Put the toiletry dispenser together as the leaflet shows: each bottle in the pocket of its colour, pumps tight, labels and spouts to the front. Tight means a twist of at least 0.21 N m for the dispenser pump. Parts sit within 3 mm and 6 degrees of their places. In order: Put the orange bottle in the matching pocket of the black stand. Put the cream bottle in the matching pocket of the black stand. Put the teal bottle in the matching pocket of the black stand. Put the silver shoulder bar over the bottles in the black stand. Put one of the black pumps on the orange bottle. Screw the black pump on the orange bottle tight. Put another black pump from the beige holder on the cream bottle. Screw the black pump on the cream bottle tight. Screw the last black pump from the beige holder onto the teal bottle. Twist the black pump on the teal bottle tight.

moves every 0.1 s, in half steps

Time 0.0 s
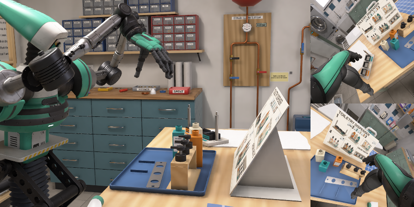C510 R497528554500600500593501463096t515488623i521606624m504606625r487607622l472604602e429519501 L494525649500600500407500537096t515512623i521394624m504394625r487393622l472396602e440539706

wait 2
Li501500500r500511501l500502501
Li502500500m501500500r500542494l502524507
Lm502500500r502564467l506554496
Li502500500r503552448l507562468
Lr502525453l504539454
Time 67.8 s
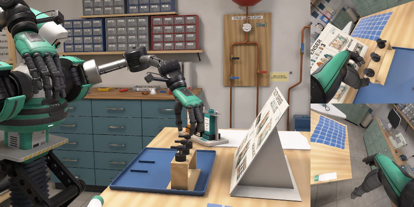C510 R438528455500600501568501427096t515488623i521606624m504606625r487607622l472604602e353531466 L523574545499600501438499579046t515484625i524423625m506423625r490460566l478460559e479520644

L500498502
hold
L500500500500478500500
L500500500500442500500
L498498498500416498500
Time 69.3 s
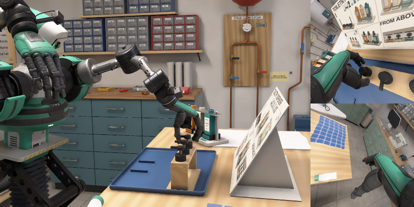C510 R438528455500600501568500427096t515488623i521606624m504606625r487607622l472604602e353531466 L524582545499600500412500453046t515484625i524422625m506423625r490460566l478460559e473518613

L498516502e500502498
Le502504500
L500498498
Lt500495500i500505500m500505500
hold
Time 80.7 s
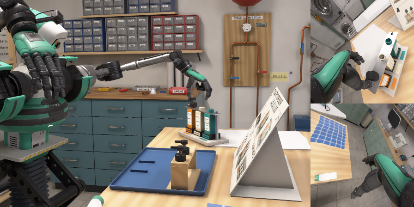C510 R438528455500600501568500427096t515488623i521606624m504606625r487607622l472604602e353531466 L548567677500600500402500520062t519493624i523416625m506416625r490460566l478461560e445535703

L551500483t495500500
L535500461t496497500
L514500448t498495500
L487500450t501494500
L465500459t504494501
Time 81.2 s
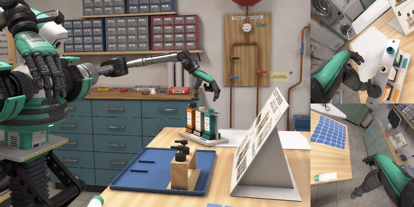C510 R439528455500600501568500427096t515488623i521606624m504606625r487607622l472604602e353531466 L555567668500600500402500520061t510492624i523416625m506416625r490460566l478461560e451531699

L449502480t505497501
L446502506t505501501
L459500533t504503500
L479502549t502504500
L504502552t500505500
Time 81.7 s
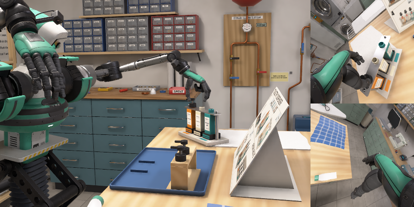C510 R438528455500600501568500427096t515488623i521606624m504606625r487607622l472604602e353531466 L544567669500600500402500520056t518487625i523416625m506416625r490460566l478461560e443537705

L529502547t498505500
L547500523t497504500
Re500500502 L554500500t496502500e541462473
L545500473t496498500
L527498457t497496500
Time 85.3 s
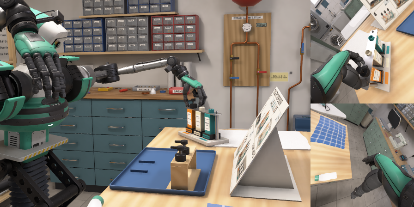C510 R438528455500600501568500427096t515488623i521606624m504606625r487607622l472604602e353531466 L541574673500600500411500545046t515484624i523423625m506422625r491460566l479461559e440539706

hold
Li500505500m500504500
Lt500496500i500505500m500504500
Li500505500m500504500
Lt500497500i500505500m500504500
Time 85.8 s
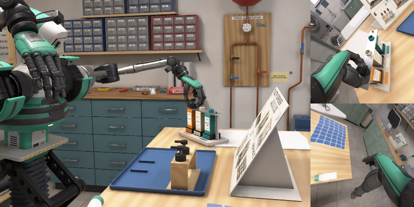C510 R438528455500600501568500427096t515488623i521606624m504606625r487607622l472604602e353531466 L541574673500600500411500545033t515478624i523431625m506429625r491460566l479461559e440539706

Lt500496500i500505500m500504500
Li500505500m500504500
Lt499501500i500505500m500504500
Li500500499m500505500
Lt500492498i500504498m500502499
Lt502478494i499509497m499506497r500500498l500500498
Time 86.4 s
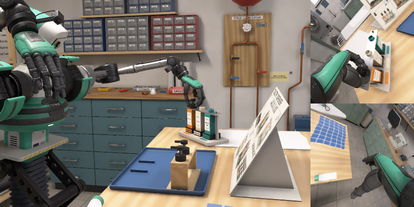C510 R438528455500600501568500427096t515488623i521606624m504606625r487607622l472604602e353531466 L541574672500600500411500545029t515478625i524435625m506434625r491460566l479461559e440539706

L498500500500518502500t503469490i498514496m499510495r500500497
L498498500500550502500t502476493i498511497m499509496l500500497
L500498500500574500500t502478494i498512497r500500497
L500500500500582500500t502477493i498513496m500510496r500500497l501500498
L498500500500582500500t501474491i498515495m500511496l501499498
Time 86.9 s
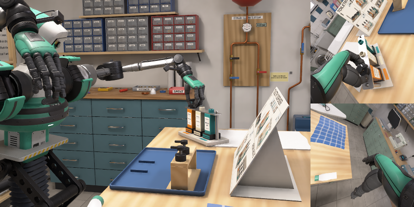C510 R438528455500600501568500427096t515488623i521606624m504606625r487607622l472604602e353531466 L541574673500600500435499576025t517474624i524435625m505434624r491460562l479461556e447535702

Re500500502 L498500500500582500500t500472490i498516495m500512496r499500497l501499498e564464450
L498500500500572500500t498470489i498517494m500512495l500500498
L500498502500556498500t496470489i498517494r500500497l500500498
L498498500500536500500t493471489i498518494l500500498
Lt490472489r500499498
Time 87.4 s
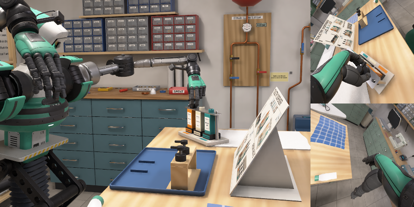C510 R439528455500600501568500427096t515488623i521606624m504606625r487607622l472604602e353531466 L541574673501600500491500600021t524472624i524435625m504436624r490460558l479460553e460529691

hold
Lt488472489l500499499
hold
L498500500500498500500t495486496i498509498m501506498
L498498500500490500500t501500500i500499500m500501500l500501501
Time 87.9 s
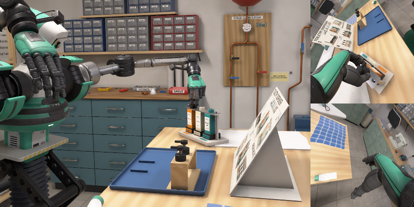C510 R438528455500600501568500427096t515488623i521606624m504606625r487607622l472604602e353531466 L540574673500600500493500600021t524472624i524436626m504436624r490459557l478459552e460529691

L498498500500486500500t500501500m500499500
Lt500501500i500498500m500498500
L498484500t500501500i500498500m500498500
L498458500t500502500i500497500m500497500
L498430496502498500500t496508500i500491500m501491500r500500503l501500502
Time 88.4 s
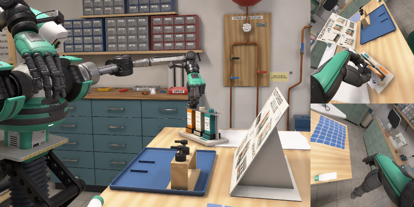C510 R438528455500600501568500427096t515488623i521606624m504606625r487607622l472604602e353531466 L540572673500600500486500599027t524475624i524433626m504433625r490459557l478460552e458529693

L498410490502494500500t494509500i500490499m501490500r500501504l501502503
L495422466500492500500t493507500m502493500l501501505
L490462428500490500500t495503500r500500505
L485494402500488500500t496501500i499499500m501499500r500500504l500500503
L483506393500488500500r500499503
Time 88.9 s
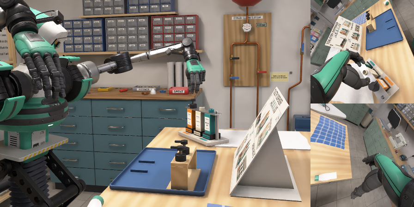C510 R438528455500600501568500427096t515488623i521606624m504606625r487607622l472604602e353531466 L538556659500600501479499598045t516483624i524422625m506423625r490460564l479461558e457526694

L481510391498490500500r500500502l500500501
L481512387498490500500r500500502l500499501e500494498
L481512387498490500500e506490492
L479512387498490500500l500500501e512488486
L479512387498490500500e517484480
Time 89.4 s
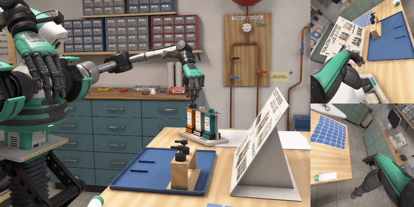C510 R438528455500600501568500427096t515488623i521606624m504606625r487607622l472604602e354531466 L534559632500600501470499595046t515484624i523422625m506423625r490460566l479461559e457525693

L481512389500490500500
L483512389498490500500
L483512387498490500500
L481512385498490500500e531474451
L481514385500492498500e530468445
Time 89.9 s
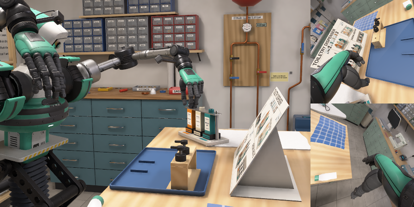C510 R438528455500600501568500427096t515488623i521606624m504606625r487607622l472604602e354531466 L529562599499600501461499592046t515484624i523422625m506423625r490460566l479461560e464519683

L481514387500490498500e530470439
L483510389498490500500e528470433
L485510392498490500500e526470425
L487510392500490498500e522472419
L483512389500490498500e521478413
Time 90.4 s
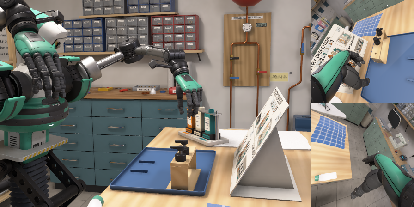C510 R438528455500600501568500427096t515488623i521606624m504606625r487607622l472604602e353531466 L524565569500600501453499588046t515484624i523422625m506423625r490460566l479461560e472511663

L481510385498490500500e517480404
L479510385498490500500e511482400
L481514391500490498500e505488400
L483514393500490498500e499494400
L485512392498490498500
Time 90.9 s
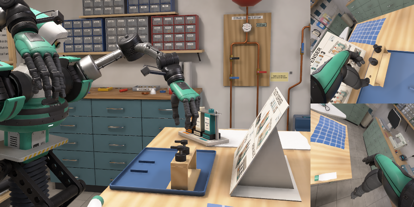C510 R438528455500600501568500427096t515488623i521606624m504606625r487607622l472604602e353531466 L519568539499600501445499583046t515484624i523422625m506423625r490460566l479461560e474507637

L485510392498490498500
L485510394498490500500e491530398
L487514410500492500500e489536412
L490522438500494498500
L495518466498496498500
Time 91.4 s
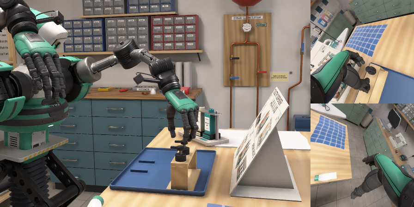C510 R438528455500600501568500427096t515488623i521606624m504606625r487607622l472604602e354531466 L516572516499600501439498579046t515484624i523422625m506423625r490460566l479461560e472514613

L498508488
hold
hold
hold
L502518502
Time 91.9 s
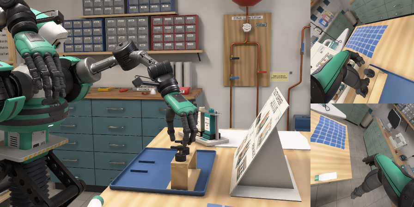C510 R438528455500600501568500427096t515488623i521606624m504606625r487607622l472604602e354531466 L516573513500600500438500579046t515484624i523422625m506423625r490460566l479461560e472515611

L504534502
L502542502
L502538500
L500536500
L500528500e506520500
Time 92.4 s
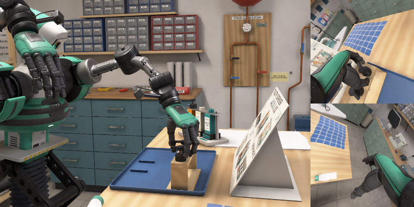C510 R438528455500600501568500427096t515488623i521606624m504606625r487607622l472604602e354531466 L516583513500600500438500579046t515484624i523422625m506423625r490460566l479461560e473519611

L498518500e506516500
hold
L500500502
Lt500497500i500502500m500502500
Lt500495500i500504500m500504500
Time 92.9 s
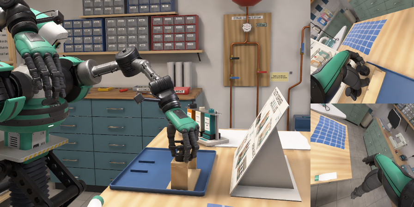C510 R438528455500600501568500427096t515488623i521606624m504606625r487607622l472604602e354531466 L516585513500600500438500579045t515483624i523423625m506423625r490460566l479461560e474521611

hold
Lt500496500i500504500m500504500
Lt500496500i500504500m500504500
Li500504500
Lt500497500i500504500m500504500
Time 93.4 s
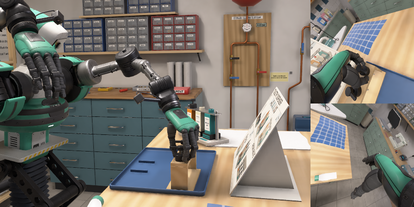C510 R438528455500600501568500427096t515488623i521606624m504606625r487607622l472604602e354531466 L516585513500600500438500579032t515477624i523429625m506430625r490460566l479461560e474521611

Lt500497500i500504500m500504500
Lt500496500i500504500
Lt500501500i500499500m500504500
Lm500504500
Lt500496499i500502500m500501500
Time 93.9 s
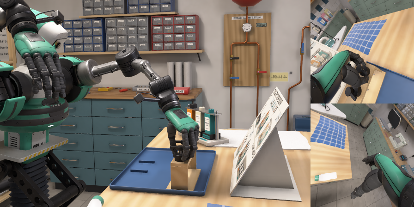C510 R438528455500600501568500427096t515488623i521606624m504606625r487607622l472604602e354531466 L516585513500600500438500579029t515477624i524431625m506434625r490460566l479461560e474521611

Lt500488497i500505499m500502499r500500498l500499498
L500494500m500501499r500500497l501500497
L500486500t500491498l501499497
L500474500t501491498i499505499m500504498r500500497l501499497
L500460502t502490498i499506499m500506498r500500497
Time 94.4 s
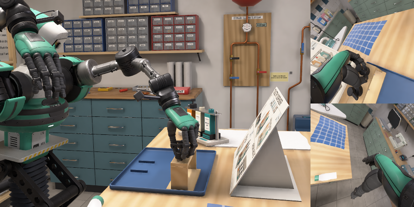C510 R438528455500600501568500427096t515488623i521606624m504606625r487607622l472604602e354531466 L516584513500600500438500579026t515474624i524432625m506433625r490460563l479461557e473520612

L500440502t502489498l500500498
L500426502i499506499r500500497l500500498
L500422502l500500498
L500428500t501488497i499507498r500500497l500499498e488472496
L500456500l500499498
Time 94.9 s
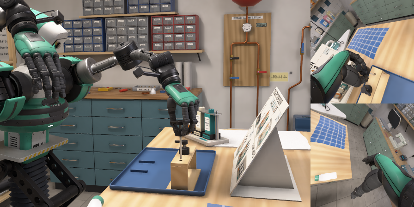C510 R438528455500600501568500427096t515488623i521606624m504606625r487607622l472604602e354531466 L516566513500600500438500578026t516474624i524432625m506434625r491460559l479460553e472514612

L498484500t501487497r499499498
Ll500499498
L500500500
L500494502500498500500t501486497m500506498r500499499
L502472512500492500500i499508498r500498499
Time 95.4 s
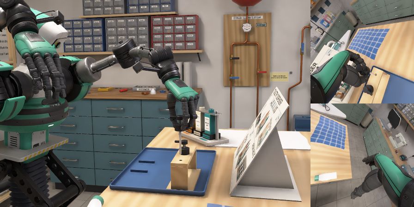C510 R438528455500600501568500427096t515488623i521606624m504606625r487607622l472604602e353531466 L516562513500600500438500578025t516473624i524432625m506434625r490459557l478458551e471512612

L505452528500484500500t501486496
L512446556500478500500t501485496
L520454585500474500500e498452566
L525468601500472500500i499509498m500507497
L525480605502474500500
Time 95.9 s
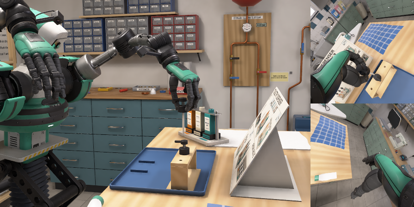C510 R438528455500600501568500427096t515488623i521606624m504606625r487607622l472604602e354531466 L520551530500600500423500564025t516473624i524432625m506434625r490458556l478458551e470502626

L523490607502474500500
L523496609502476502500e494482584
L523500609500476502500e490486582
L525500611502476500500e488492580
L525500609502478500500e488498576
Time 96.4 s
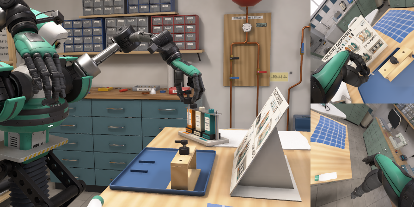C510 R438528455500600501568501427096t515488623i521606624m504606625r487607622l472604602e354531466 L526550559500600500410500544025t516473624i524432625m507434624r490458556l478458551e469498649

L525500609502478502500e486500572
L525500607502478502500e488514572
L523498607502478500500e490526574
L523498609502476500500e488530572
L525496609500476500500e486532568
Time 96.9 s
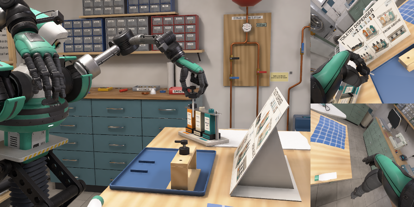C510 R438528455500600501568500427096t515488623i521606624m504606625r487607622l472604602e353531466 L533550588500600500403500525025t516473624i524432625m507434624r490457556l478458551e465503669

L525498609500476500500e486536562
L527498609502478500500e482530554
L527500605502478500500e483530548
L527500603502478500500e485538546
L525500605502476500500e483534542
